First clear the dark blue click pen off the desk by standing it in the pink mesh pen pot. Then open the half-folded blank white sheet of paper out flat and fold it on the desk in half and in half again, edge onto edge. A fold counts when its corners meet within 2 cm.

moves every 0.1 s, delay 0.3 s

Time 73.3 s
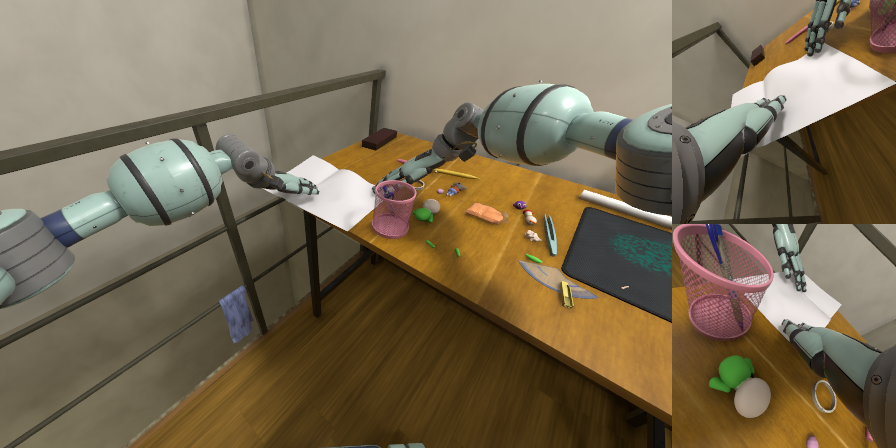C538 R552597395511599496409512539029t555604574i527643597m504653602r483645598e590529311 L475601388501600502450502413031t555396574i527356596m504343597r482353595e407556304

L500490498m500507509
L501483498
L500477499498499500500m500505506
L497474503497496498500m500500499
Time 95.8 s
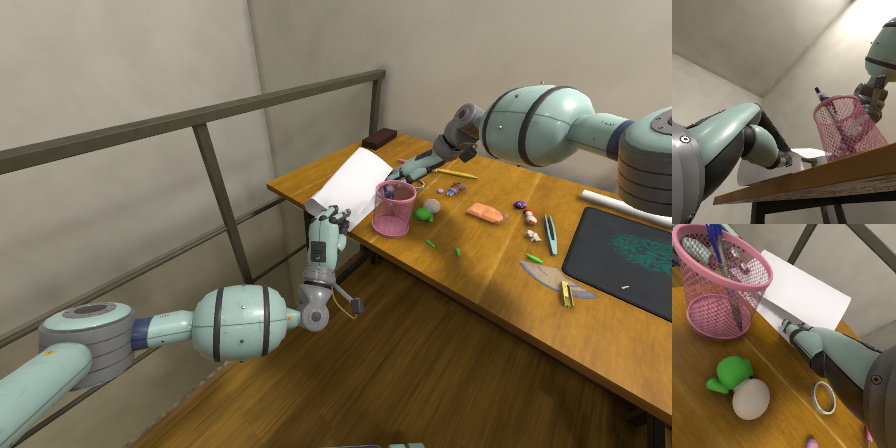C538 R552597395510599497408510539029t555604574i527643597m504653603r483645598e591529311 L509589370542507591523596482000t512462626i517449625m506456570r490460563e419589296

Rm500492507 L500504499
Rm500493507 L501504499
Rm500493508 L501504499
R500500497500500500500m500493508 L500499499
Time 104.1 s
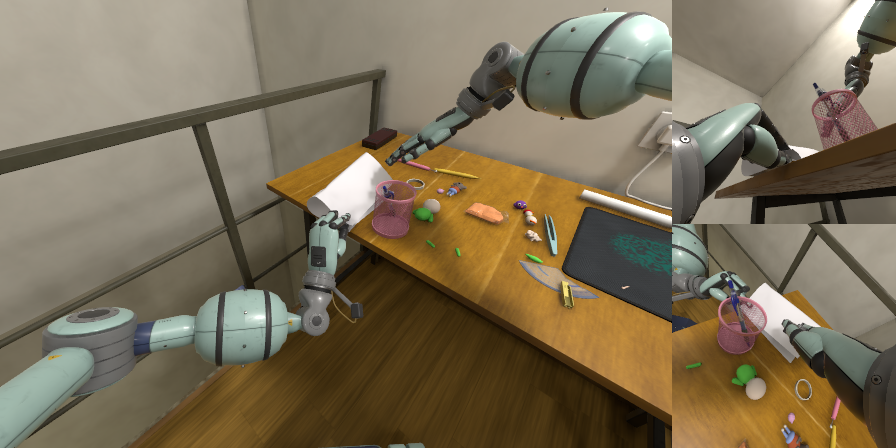C539 R555574388514599494409516538029t555604574i527643597m504653602r483645598e595515305 L509592370542507591523596482000t513460625i517448626m506456570r490460563e420590295

R497517500
R498517499
R498516499
R498515499
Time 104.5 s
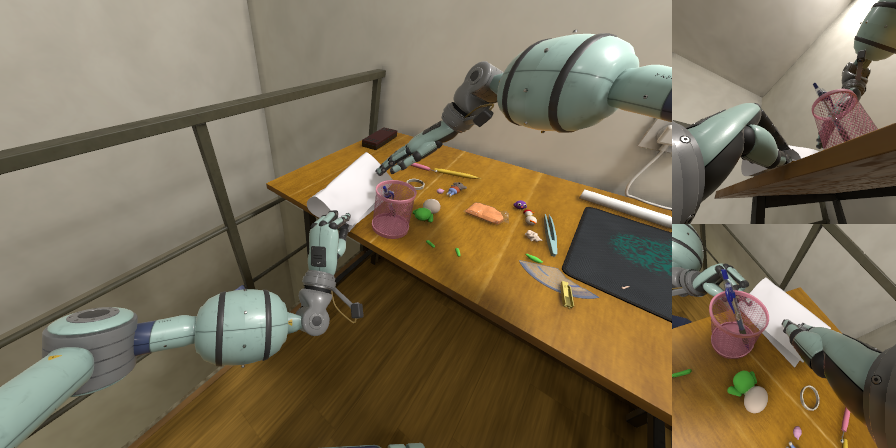C539 R552581389514599494409516539029t555604574i527643597m504653602r483645598e594519307 L509592370542507591523596482000t513460625i517448626m506456570r490460563e420590295

R499515500
R499514500
R499514499
R499513499
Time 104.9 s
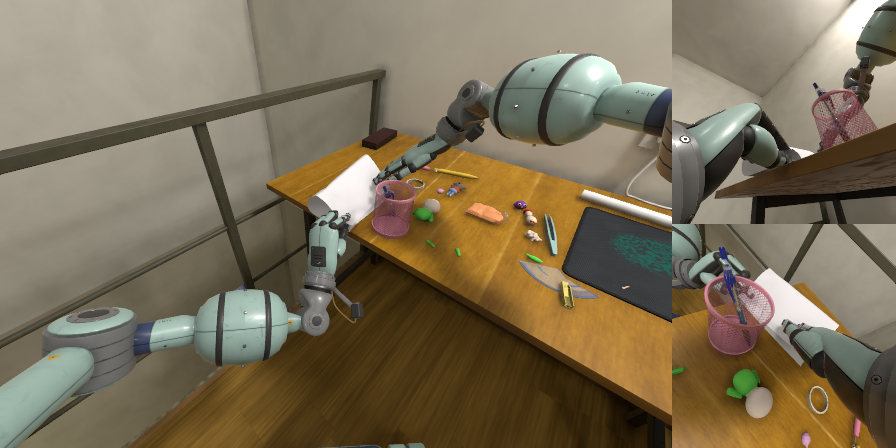C539 R551588389514599494409516538029t555604574i527643597m504653602r483645598e594522308 L509592370542507591523596482000t513460625i517448626m506456570r490460563e420590295

R500512499
R500511498
R500510498
R500509498
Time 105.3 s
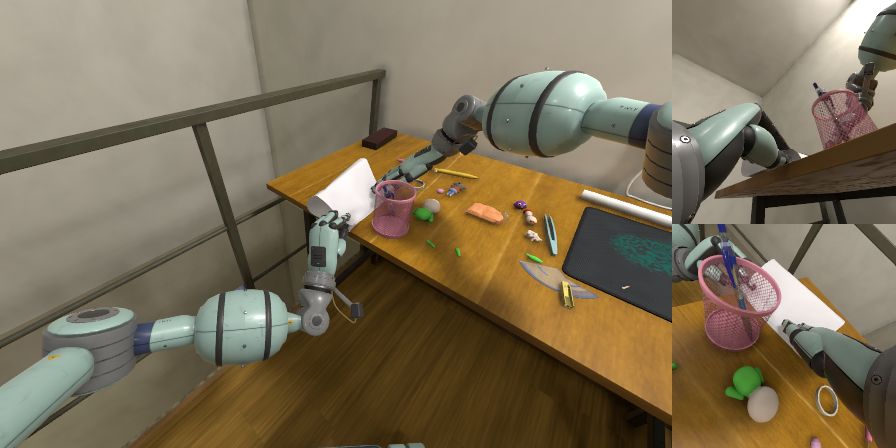C539 R551594390514599494409516539029t555604574i527643597m504653602r483645598e593525309 L509592370542507591523596482000t513460625i517448626m506456570r490460563e420590295

R501510498
R501509497m500496505
Rm500494507
R500506497m500492509
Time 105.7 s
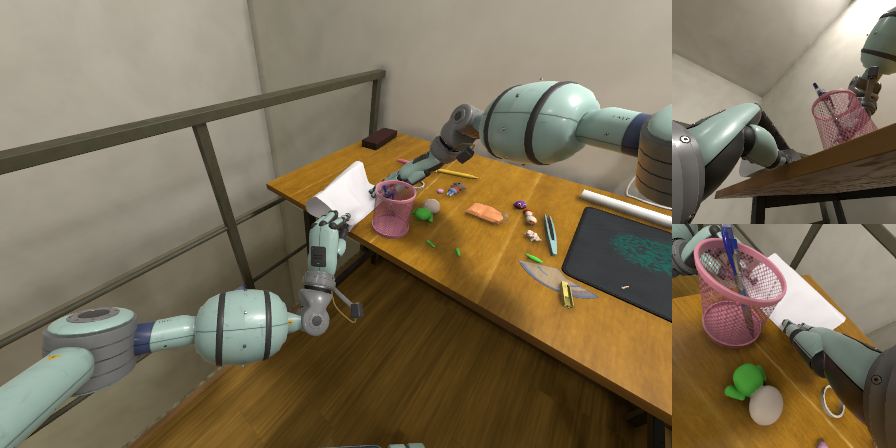C538 R550597391513599495409514539031t555604574i527643597m504657597r483645598e594527309 L509592370542507591523596482000t513460625i517448626m506456570r490460563e420590295

Rm500491510
Rm499490511
Rm499490512
Rm499489512
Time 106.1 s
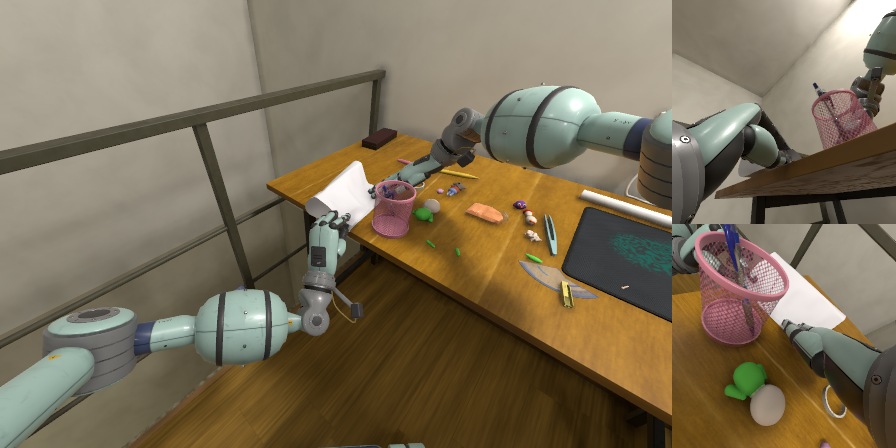C538 R550598391511599496409512539031t555604574i527643597m505658596r483645597e594527309 L509592370542507591523596482000t513460625i517448626m506456570r490460563e420590295

Rm500489513
Rm500488514
Rm500487514
Rm499487514 L501500500t503498499i500501500m500500501
Rm500486514 L501499500t502506499i498492500m500500503r500500502
Rm500486514 L501498500t502512500i497484501m500500504r500500503
Rm500485515 L501497500t502513500i498486499
L501497499t502515500i499492499
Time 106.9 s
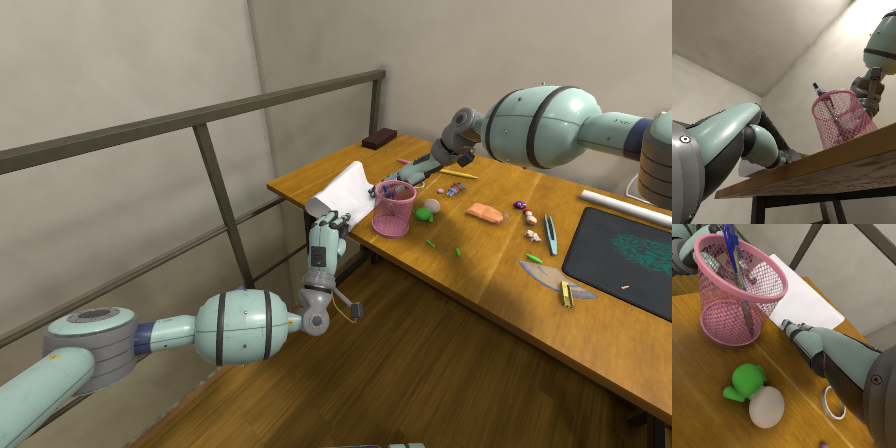C538 R550597391511599496409511539030t555604574i527643597m504656599r483645597e594527309 L509591370542507591523596482000t513460625i517448626m506456570r490460563e420590296

Rm500485515 L501498500t502514500
Rm500484515 L501498500t502514501
L501498500t502514502
Rm500484516 L501498498t502513502
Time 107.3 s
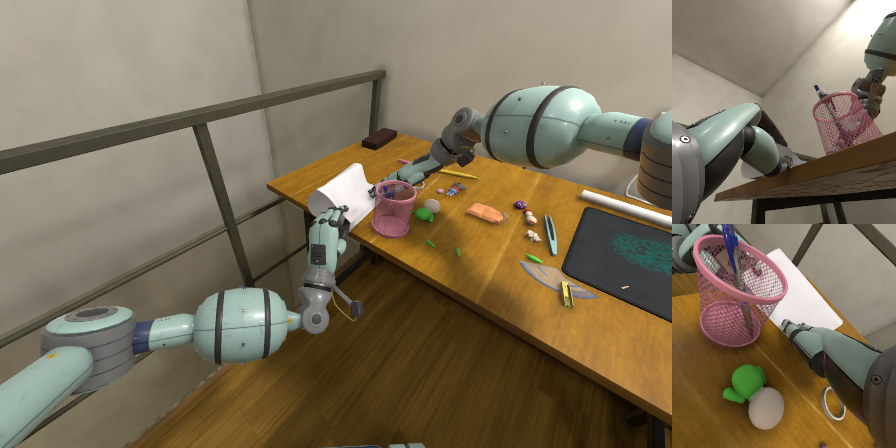C538 R550597391511599496409511539030t555604574i527643597m504655600r483645597e594527309 L509590370542507591523596482006t514466623i515434625m506456574r490460566e419589296

Rm500484515 L499499496t502502501i501503499
Rm500484516 L496499493t501494499i501507498m500501498r500500498
Rm500483516 L493499490t500487498i501511497m500500497r500500497
L491497487500500500500t500487497i501510497m500500497
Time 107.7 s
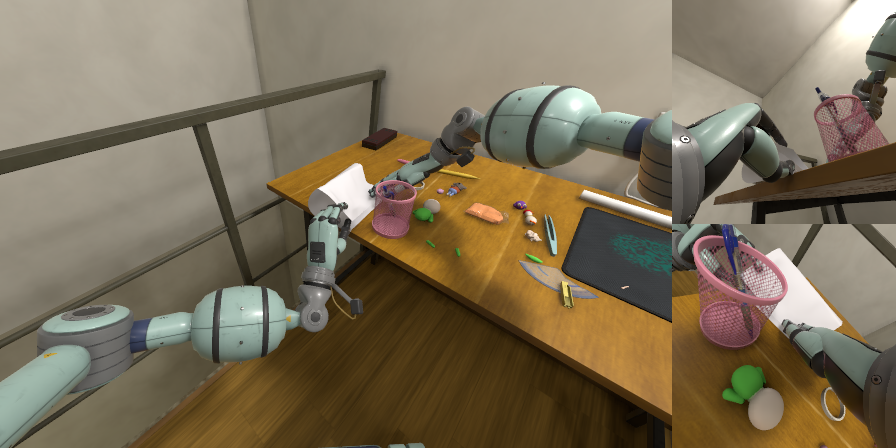C538 R550597391510599496409511539030t555604574i527643597m504655600r483645597e594527309 L509588370542507591523596482014t515474623i515434625m506456574r490460566e418589296

L490496487498500501500i501505499m500500497r500500497
Rm500483516 L489493490495501503500t499509502i498490503m500500502r500500503e483490498
L488489493492502506500m500501503
Rm500482516 L488485495489503508500t499510503
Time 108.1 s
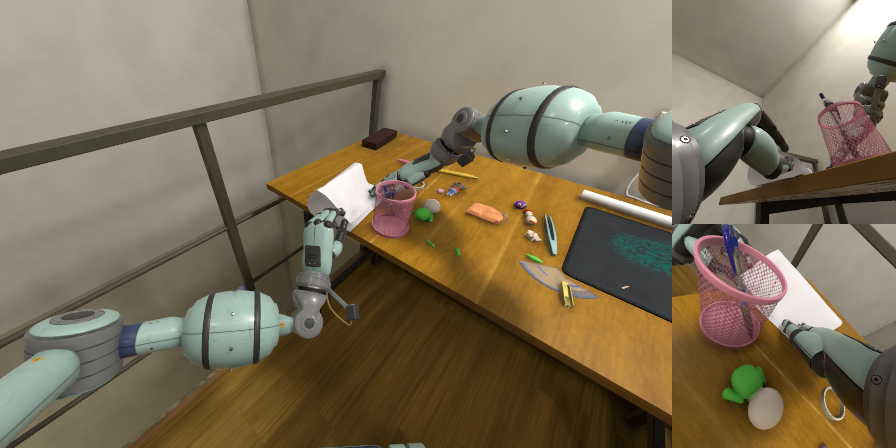C538 R550597391510599496409511539030t555604574i527643597m504654601r483645597e595527309 L505588365542508591523596481000t516462621i517445622m506456571r490460563e413589293

L489483496487503509500m500500502
L490482497487503509500i500499500
L490484498488503509500
L492487498490503507500
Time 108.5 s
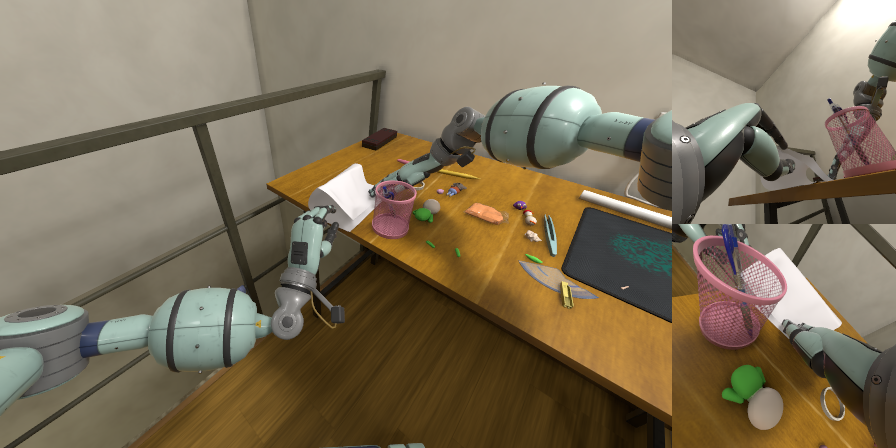C538 R550597391510599496409511539029t555604574i527643597m504654602r483645597e595527309 L500584362543523587514594469011t515472624i515435625m506457574r490460566e403581292

L495492498493502505500e490482502
L499496499e497490503
hold
hold
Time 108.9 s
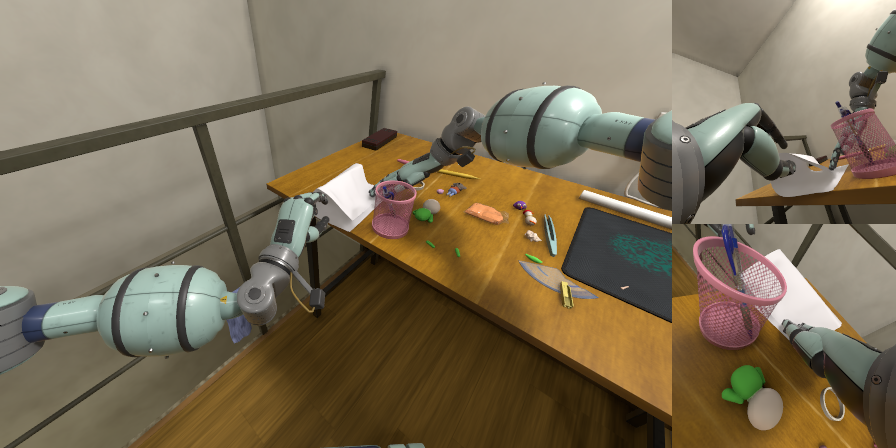C538 R550597391510599497408511539029t555604574i527643597m504653602r483645597e595527309 L497579361543541580502589454012t515472624i515435625m506457574r490459566e396572292

Rm499484514 L500500500
Li500499500
Lt515494500i500489501m500500502r500501501
Lt539477492i499461497m498488532r500500518
Lt549458477i506438484m495445551r497477546
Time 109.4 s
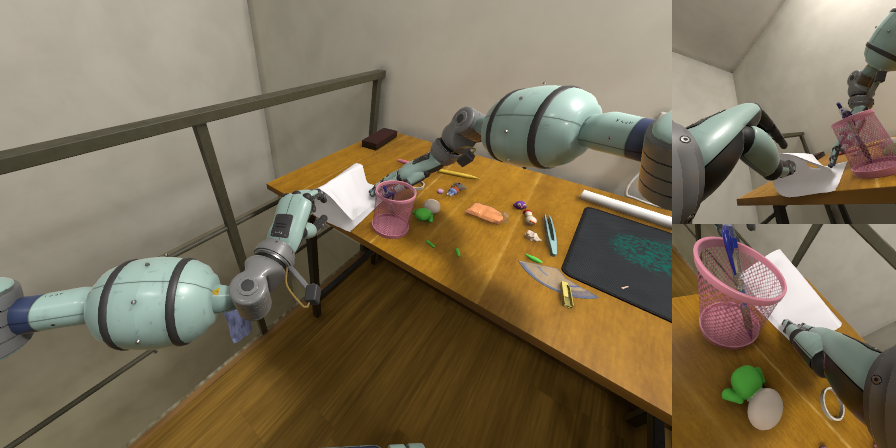C538 R550597391510599497408511539029t555604574i527643597m504653602r483645597e595527309 L496578361543543580500588453012t515472624i515434625m506456574r490459566e395571293

Lt536445462i507442476m495401529r494426548
Rm500485514 Lt504443456i510465479m500403494r493399513
Lt491463470i507485488r496420485
Lt491484487i505491492m503484488
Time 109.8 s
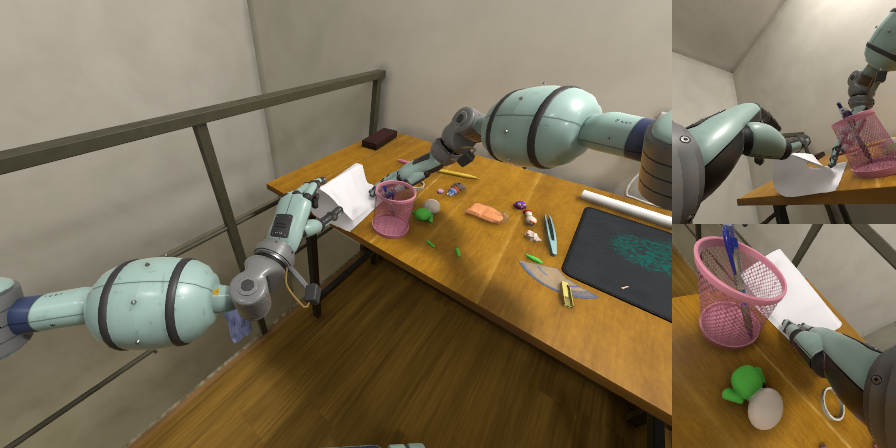C538 R550597391510599497408511539029t555604574i527643597m504653602r483645597e595527309 L496578361543543580500588453029t567434605i519376613m502405627r487437614e395571293

Lt492496499i502494494m501495495r499489490
Lt495498500
L500498501498501502500
L499496503495502504500
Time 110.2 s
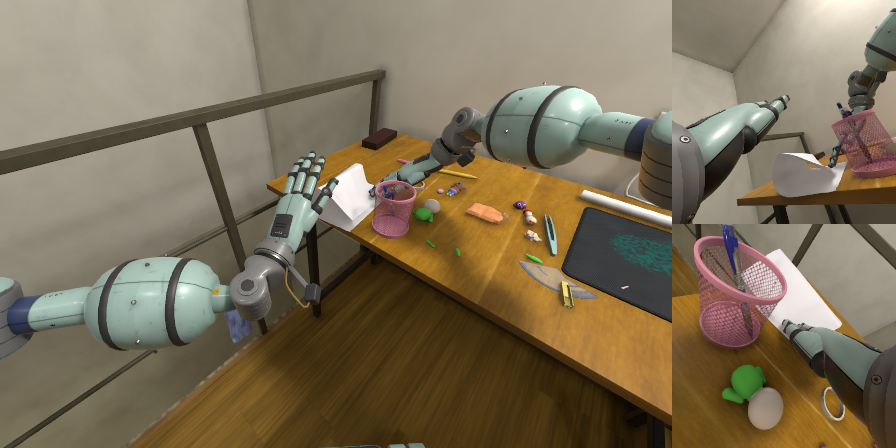C538 R550597391510599497408511539029t555604574i527643597m504653602r483645597e595527309 L496578361543543580500588453030t560398575i526357598m504349604r483357599e395571293

L497491505491502506500
L496488507487503508500
L496486508485503510500
L497487508485504511500e498456508
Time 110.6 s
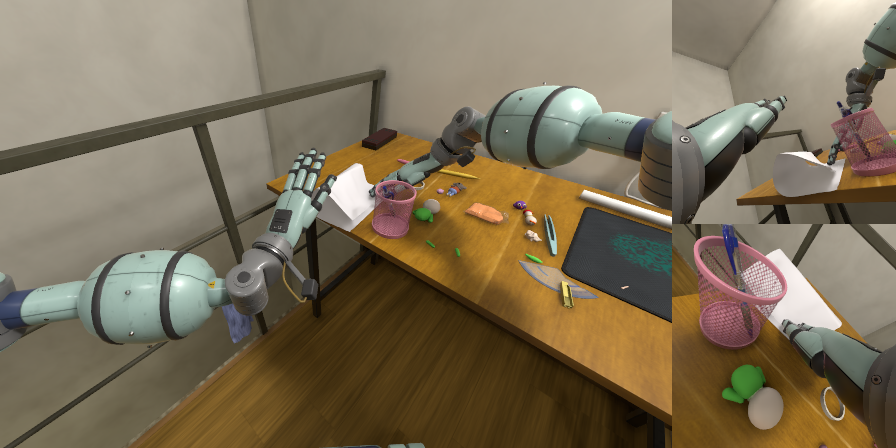C538 R550597391510599497409511539029t555604574i527643597m505653602r483645597e595527309 L496577362542550576495585447030t556396575i527357597m504347602r482355597e394566293

Rm499484515 L496487508485504511500
L496487509485504511500
L497487509484504511500
L498489509484503511500
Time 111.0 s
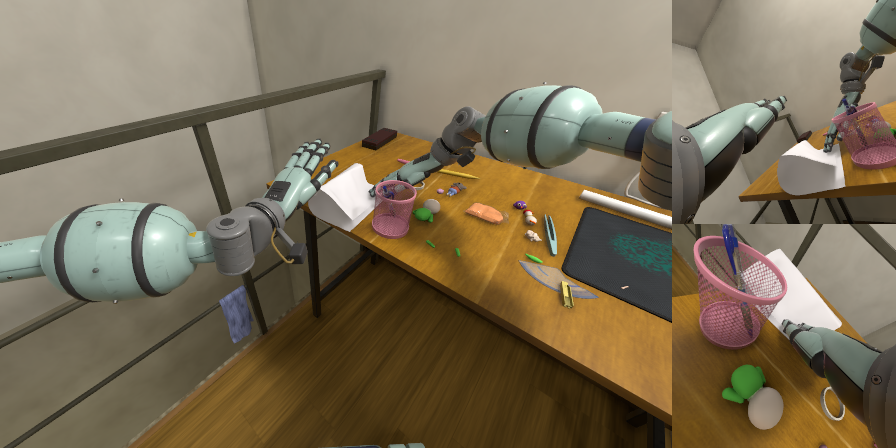C538 R550597391510599497408511539029t555604574i527643597m505654602r483645597e595527309 L494572365536570561480570431030t556396575i527357597m504347602r482355597e392549296

L500493509484503510500
L503498509484504510500
L506501510485504511500e527467511
L508503510485504511500e531470512
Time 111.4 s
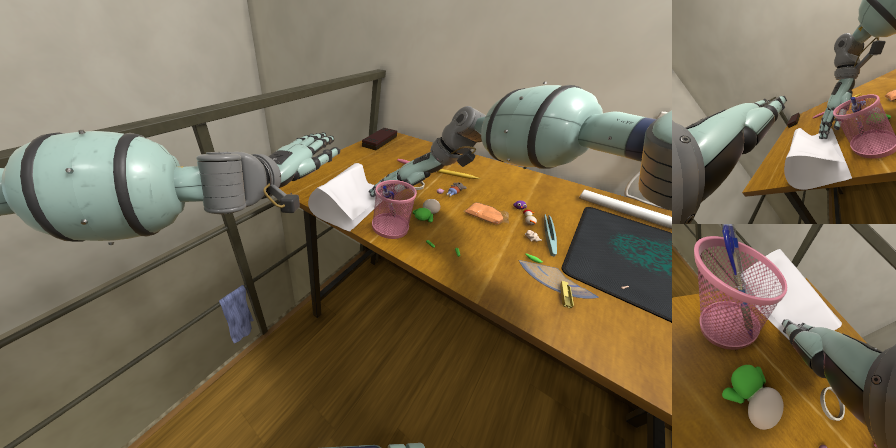C538 R550597391510599497408511539029t555604574i527643597m504653602r483645597e595527309 L493569368527587542467549420030t556396575i527357597m504347602r482355597e394531297

L509504510485503511500
L508505510485503510500
L508506510485503510500
L507508508487503509500
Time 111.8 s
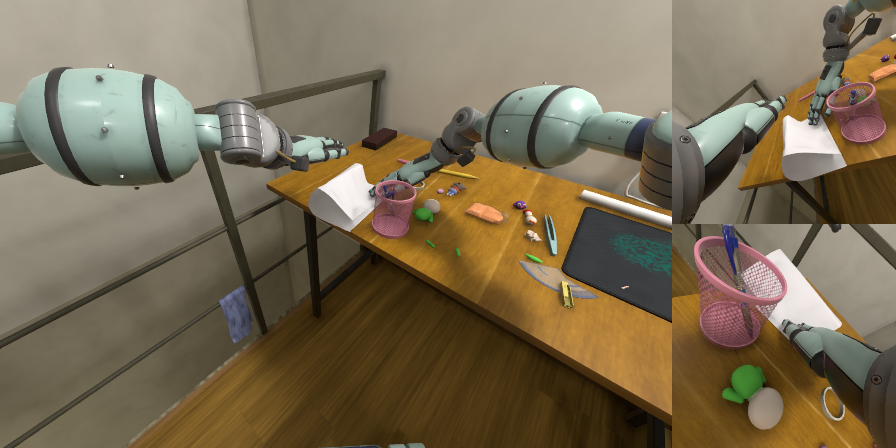C538 R550597391510599497408511539029t555604574i527643597m504653602r483645597e595527309 L495570372514597521456525414030t556396575i527357597m504347602r482355597e405518300

L505512506490503506500
L502517504494502504500
Rm500484515 L498521503e511514509
L497522502
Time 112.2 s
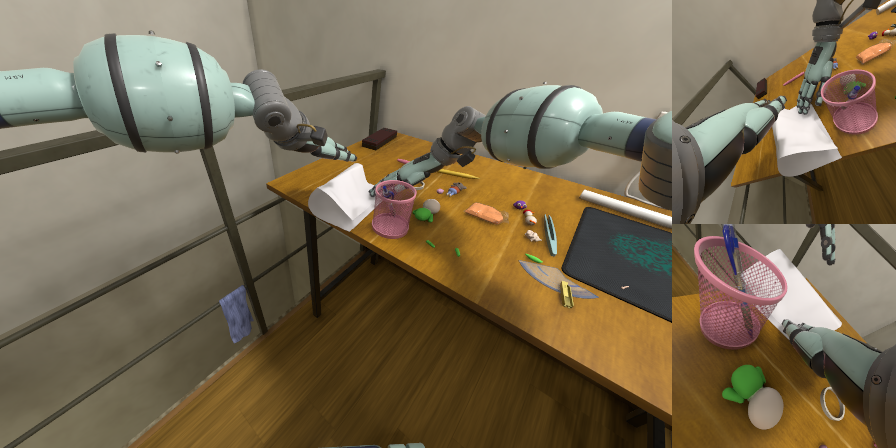C538 R550597391510599497408510539029t555604574i527643597m504653602r483645597e595527309 L497573375502600502450503413030t556396575i527357597m504347602r482355597e416516305

L497522502
L497523502
L495520503
L495517503
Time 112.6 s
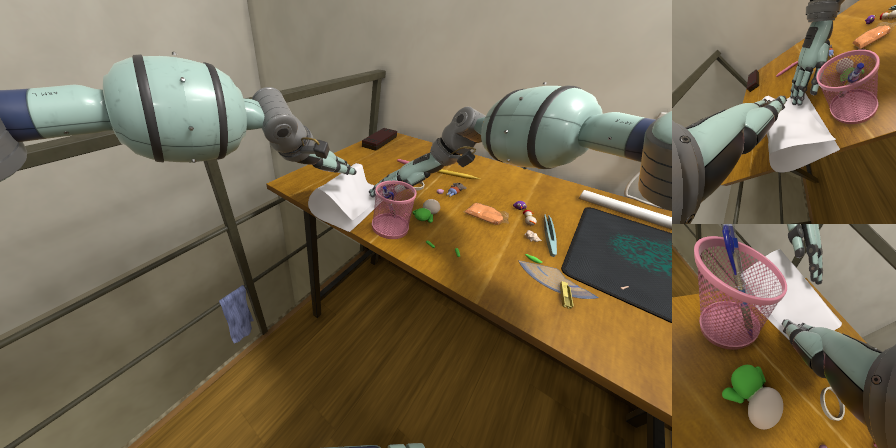C538 R550597391510599497408511539029t555604574i527643597m504653602r483645597e595527309 L496582376500600500450500414030t556396575i527357597m504347602r482355597e417520306

Rm499484514 L494516503
L494515503
L493514504
L494513504
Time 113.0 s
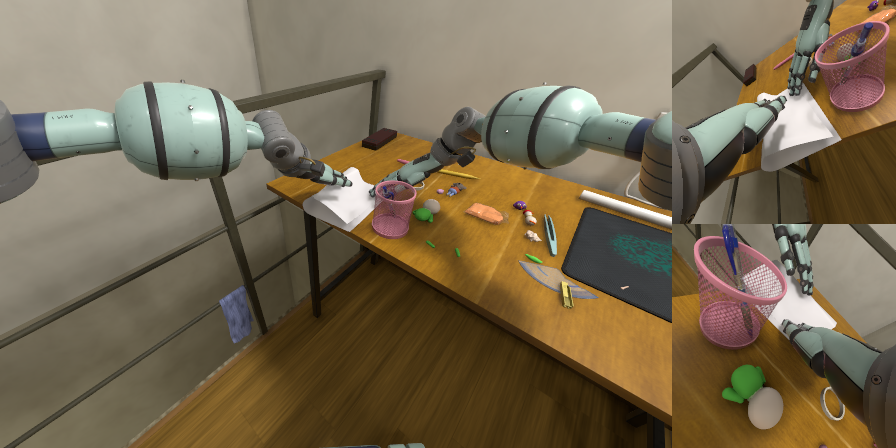C538 R550597391510599497408510539029t555604574i527643597m505653602r483645597e595527309 L494590378501600500450501414030t556396575i527357597m504346602r482355597e416524307

L494513503
Rm500485514 L494512503e506510504
L495510503e506511504
L496509502r500502502e506511504
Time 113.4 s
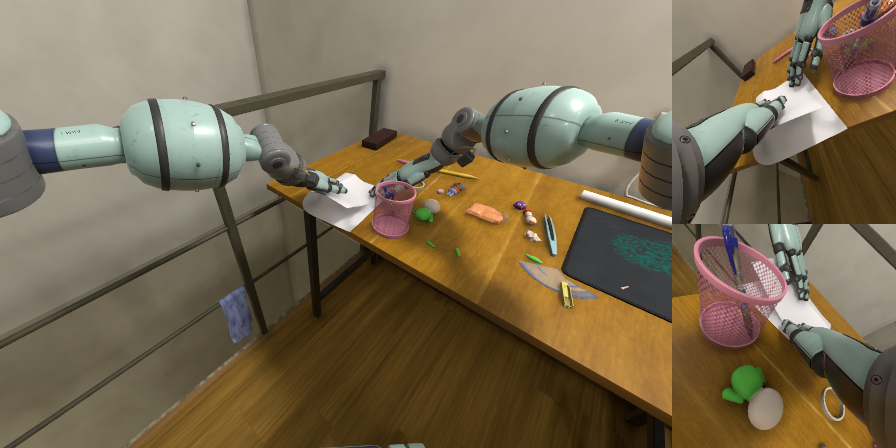C538 R550597391510599497408511539029t555604574i527643597m504653602r483645597e595527309 L492595380501600501450501414030t556396575i527357597m505346602r482354597e415528307

L496511501
L496510502
L497509501r498502502
L498508500498499501500r498503503
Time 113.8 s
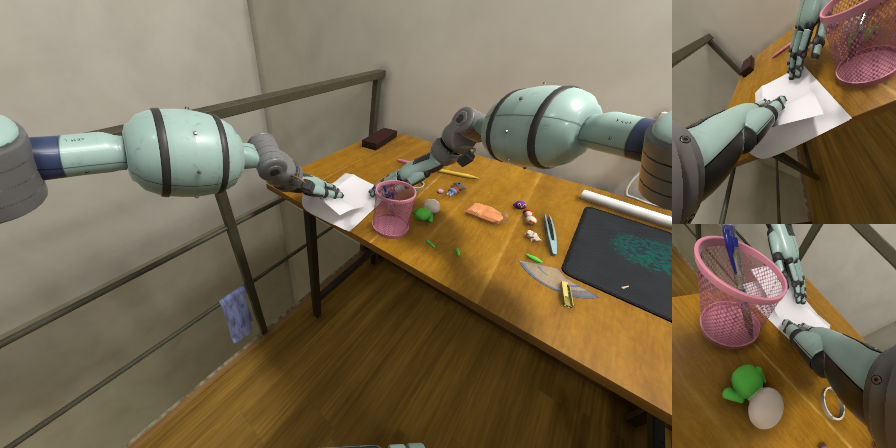C538 R550597391510599497409511539029t555604574i527643597m504654602r483645597e595527309 L490599381501600501449501414030t556396575i527357597m505346601r484354596e415529308

L498507499m498502503r497504504
Rm500484515 Lm498503504
Lm498504505r496505505
Lm498505505r496505506
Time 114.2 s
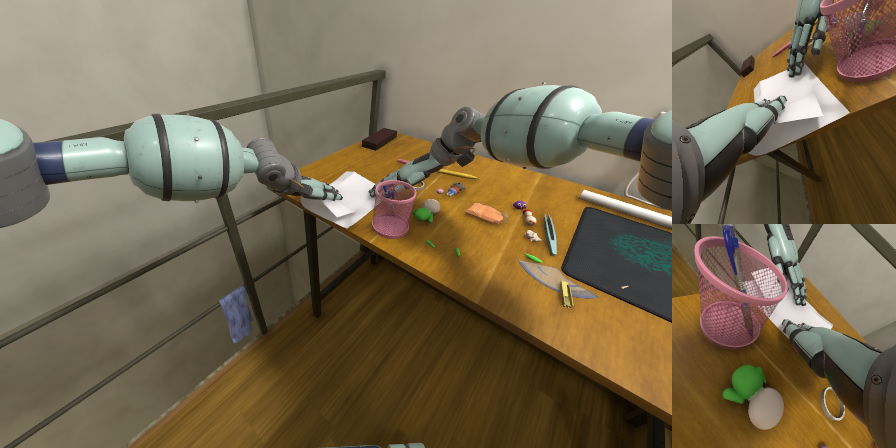C538 R550597391510599496409511539029t555604574i527643597m504654601r483645597e594527309 L490600382501600502449502414031t556396575i527357597m505344599r484353595e415530308

Lm497506506
hold
Lm497506507r496504505
Lm497507508
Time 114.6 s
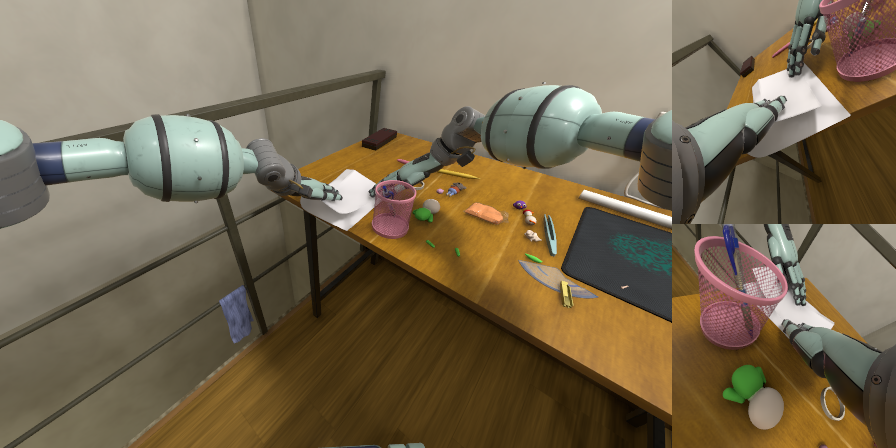C538 R550597391510599497409511539029t555604574i527643597m504654602r483645597e594527309 L490600382501600502449503414031t556396575i527357597m505344599r483355597e415530308

Lr496504504
Rm501484515 Lm498508509
L498505498m498508509
L498501498m498508509
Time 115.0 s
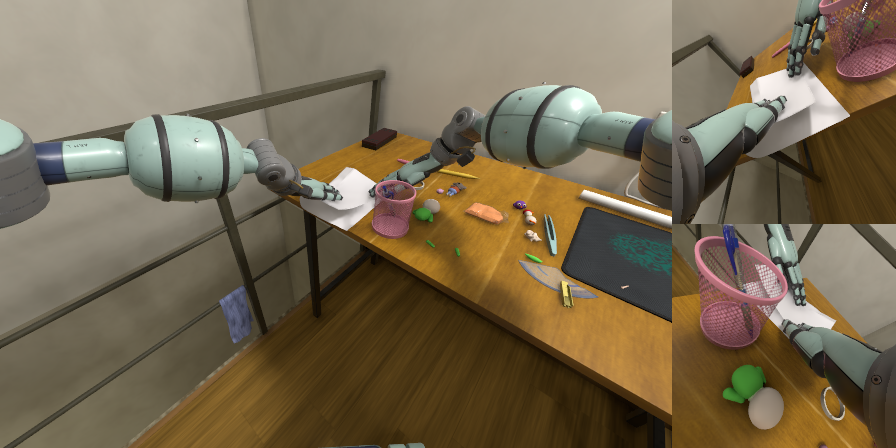C538 R550597391510599497409511539029t555604574i527643597m504654602r483645597e594527309 L490600382501600502448503414031t556396575i527357597m504344599r482355598e415530308

L499495498m498509510
L500487499
L504480502r497501501
L512475508r501498498
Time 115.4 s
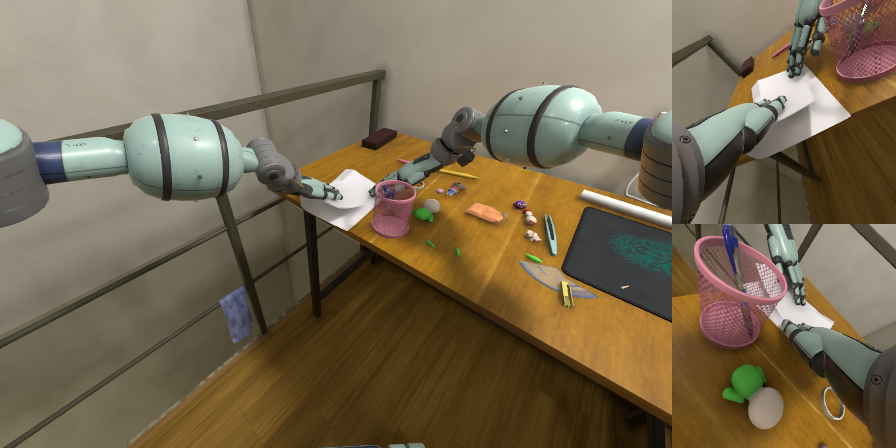C538 R550597391510599497409511539029t555604574i527643597m505654602r483645597e594527309 L490599382501600502448502414030t556396575i527357597m504347603r482357600e415530308

Rm500484515 L519475514m501496496r503497497
L522479518m502494493r503497497
L522486519m502494494
L519495518m501497496
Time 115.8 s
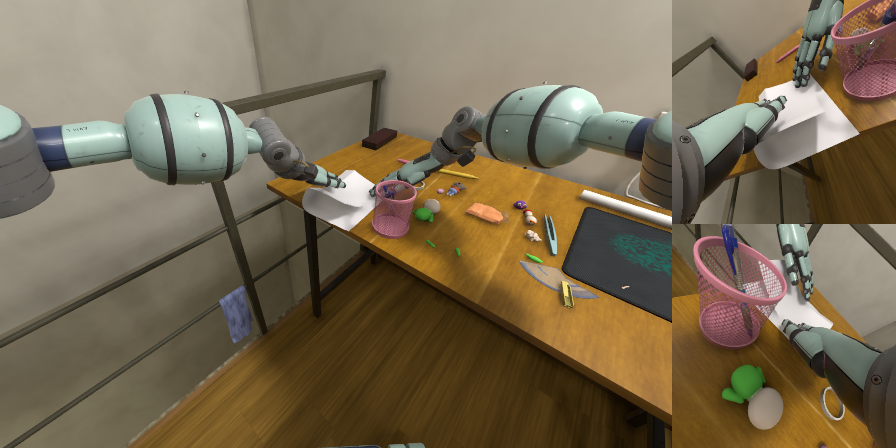C538 R550597391510599497409511539029t555604574i527643597m505653602r483645597e595527309 L494590385500600500450500414027t556396575i527357597m502353609r480357599e420527309

Rm499484515 L515505515
L508512511e526517507
L503515507
L499516505
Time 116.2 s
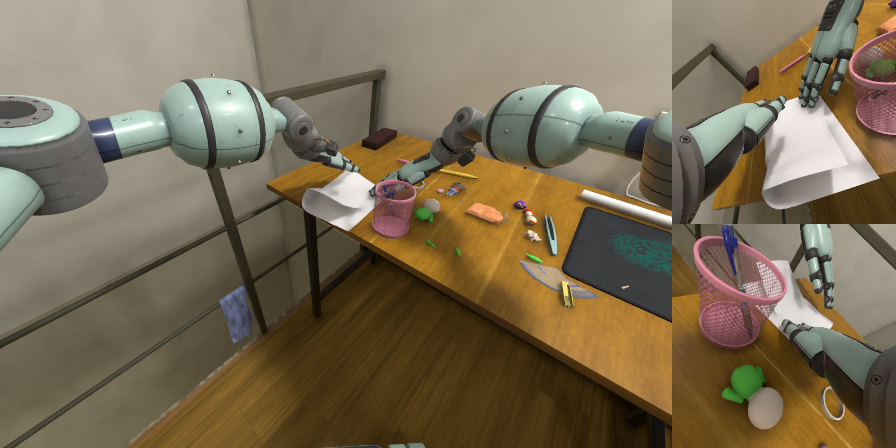C538 R550597391510599497409511539029t555604574i527643597m505653602r483645597e595527309 L501587393500600499450499414030t556396575i526357597m504347602r482355597e431529312

L497518502
L496517502
L496515501
L497514500
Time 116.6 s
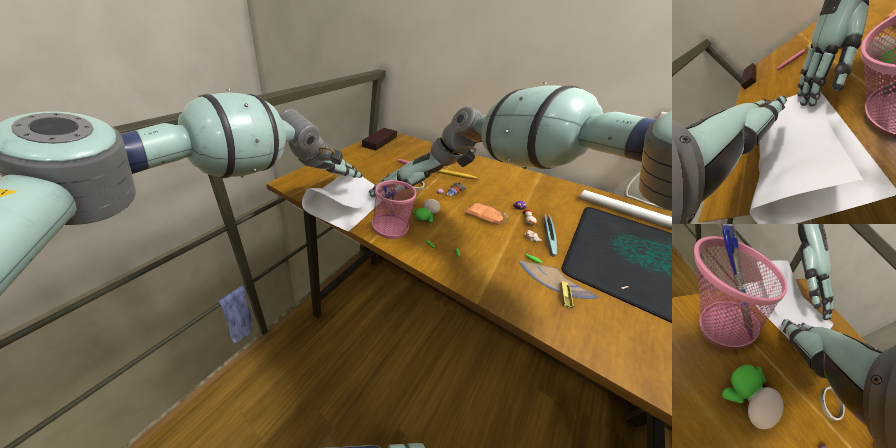C538 R550597391510599497408511539029t555604574i527643597m504653602r483645597e595527309 L502594396500600499450500414030t556396575i527357597m504347602r482355597e434533313

Rm499484514 L497512500
L497511500
L497510500m499501503
hold
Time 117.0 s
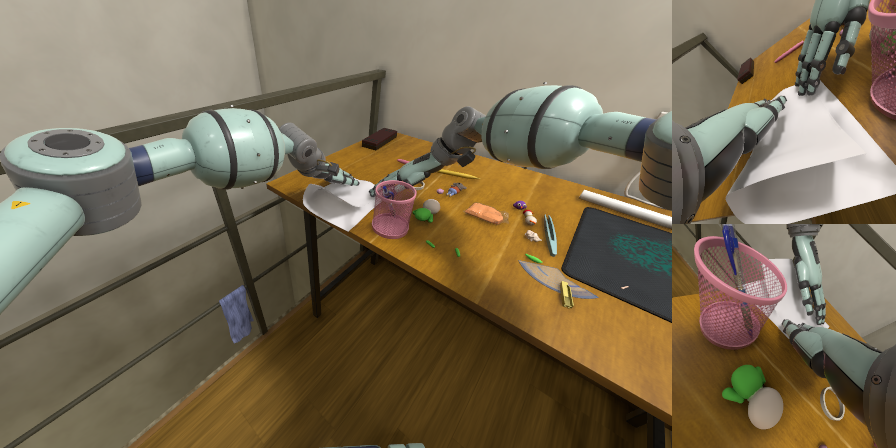C538 R550597391510599497408510539029t555604574i527643597m504653602r483645597e595527309 L501600397501600500450500414031t556396575i527357597m505345600r482355597e434537313

Rm501484514 Lm496505506
L499503498r500502502
L499498498m495507508
L499490497m494508509
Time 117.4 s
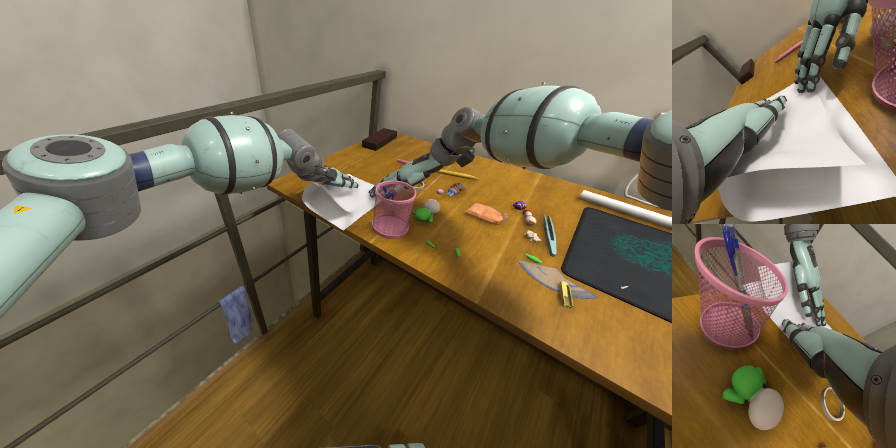C538 R550597391510599497409511539029t555604574i527643597m503653602r483645597e594527310 L501601397502600502449503414032t556396575i527356596m508343597r482354596e433538314

L498482494m495507509r501501501
L496477489m496505505e500489499
L494475482m500500501
L490474473m502497496r500499499
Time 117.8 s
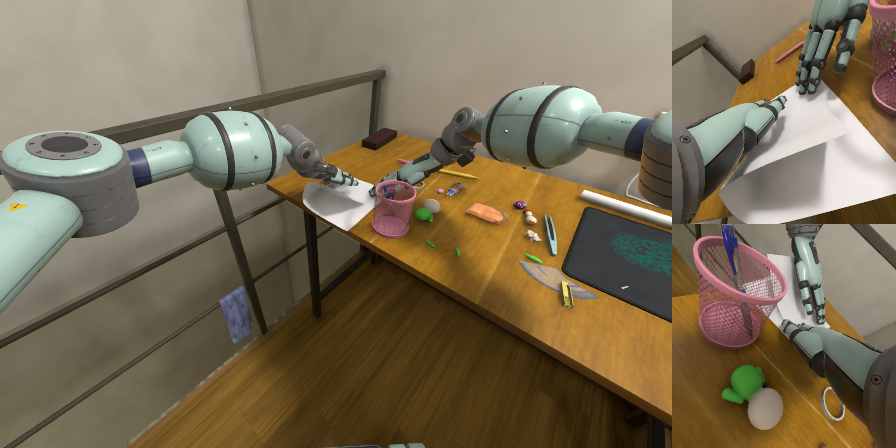C539 R550597391510599497408511539029t555604574i527643597m505653602r483645597e595527309 L500597396501600501449501414029t556396575i527356597m502349605r482356598e433535313

Rm500484515 L486477466
L483480463m502497497
L483485464m501497496e473488488
Rm500485514 L483492465e475491488
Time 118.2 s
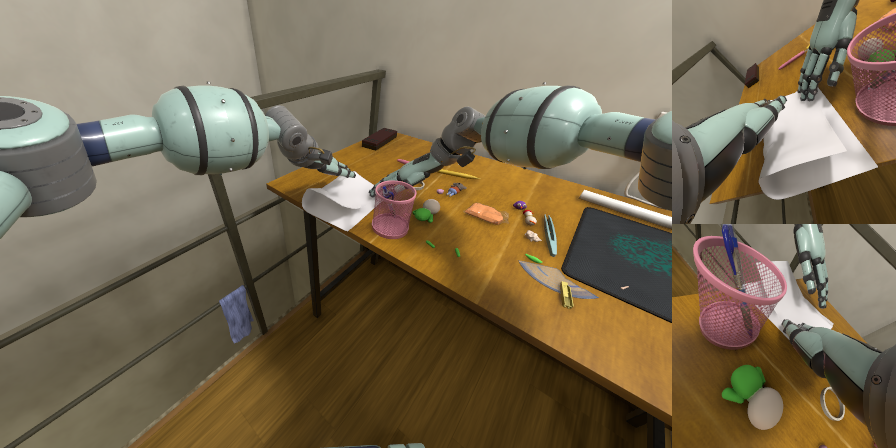C538 R550597391510599497408511539029t555604574i527643597m504653602r483645597e595527309 L496587387500600500450501414029t556396575i527356597m503349606r483355597e422525309

L484498467m500497496e477497489
L485504470m500497496e480502491
L486508476m500497496e485506494
L489513486e491509498
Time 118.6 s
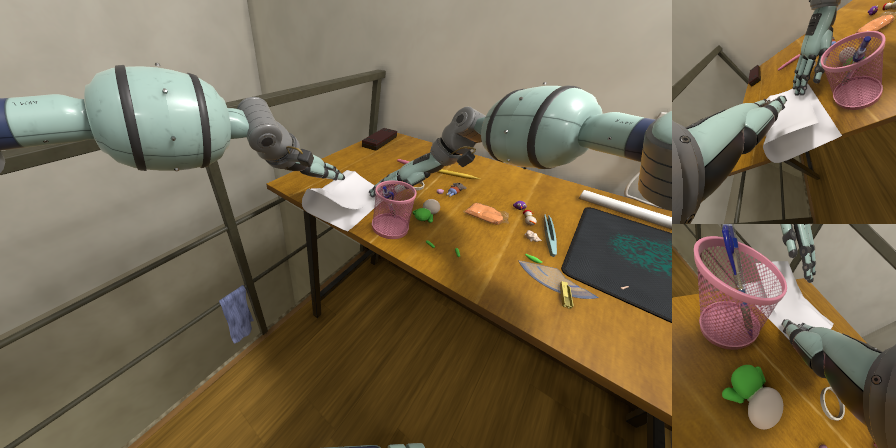C538 R550597391510599497409511539029t555604574i527643597m505653602r483645597e595527309 L489583372500600501450501414029t556396575i527356597m504349605r483355597e409519303

L492517495e497512502
L493520500e500514504
L493520502
L494519503
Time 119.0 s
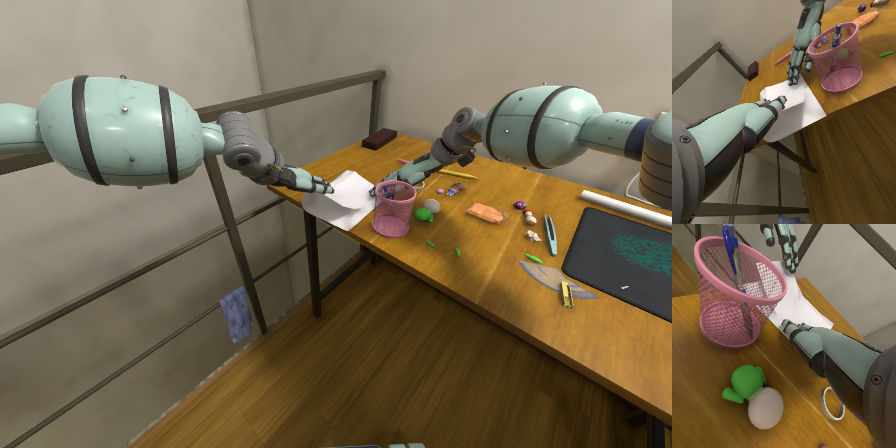C538 R550597391510599497409511539029t555604574i527643597m504653602r483645597e595527309 L484588366500600500450500414029t556396575i527356597m504349605r483355597e403520300

L495517503
L495515503
L495514502
L496513502
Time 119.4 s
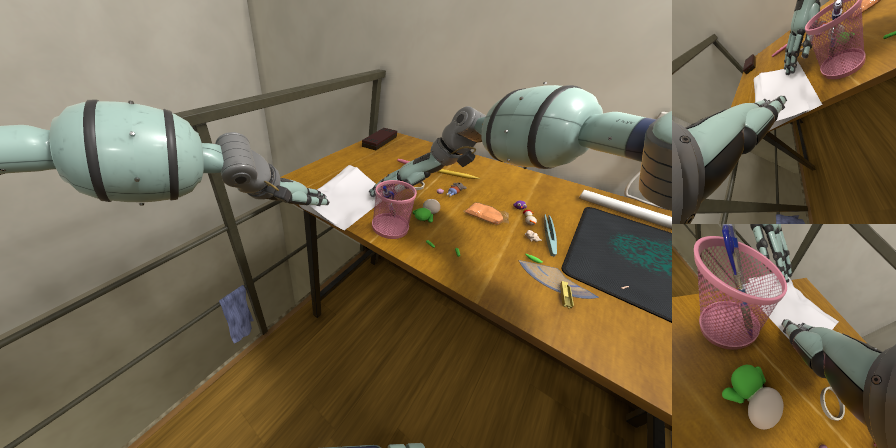C538 R550597391510599497409511539029t555604574i527643597m505653602r483645597e595527309 L481595367500600500450500414029t556396575i527356597m504349605r483355597e402524300

L496512502m500497496
L497512501m500498497
L498510501m499498497
L499508500m499499497
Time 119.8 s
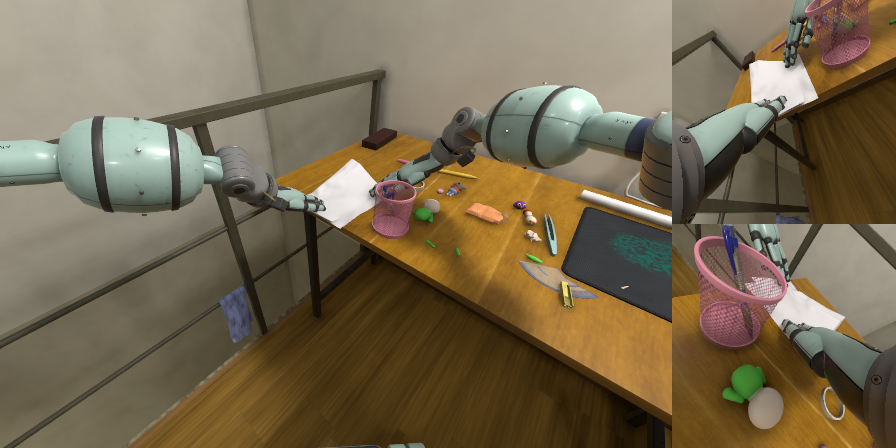C538 R550597391510599497409511539029t555604574i527643597m504653602r483645597e595527309 L480599369501600501450502414030t556396575i527356597m505346601r482355597e401528301

L499507499m499500498
Lm499501499
Lm499501499r500501501
Lm499501499
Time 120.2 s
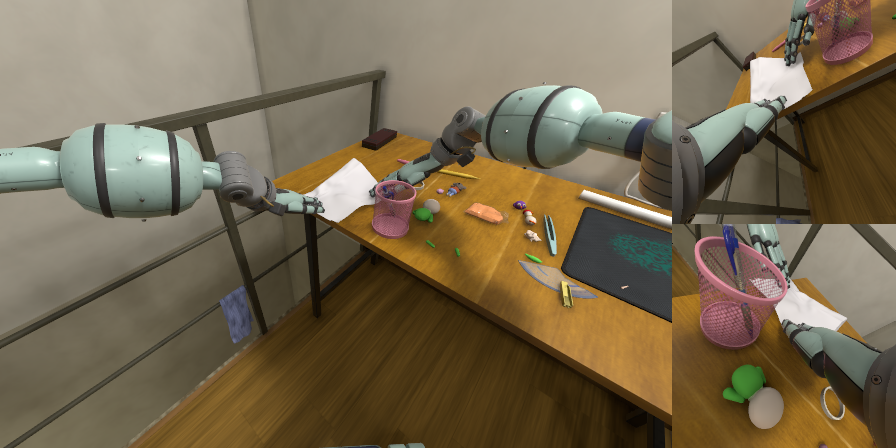C538 R550597391510599497409511539029t555604574i527643597m504653602r483645597e595527309 L479601370501600502450503414032t556396575i527356596m505343598r482354597e401529301

Lm499500498
Lm498500497r500501502
Lm498499496
Rm501486514 L500504499r500502502
L500501499m500501499r500503503
L501498499i501502502m501506508
